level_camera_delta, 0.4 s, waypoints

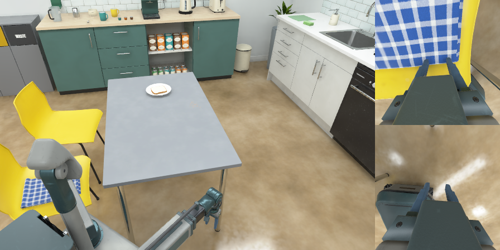R 132 1280 825, 0 100 -1, 85 0 -53, 41. L -717 1280 1038, 6 100 2, 93 -6 35, 46. Camera 1763, 0 59 80, 100 0 0

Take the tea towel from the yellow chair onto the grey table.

R500502500500501500500 L500502500
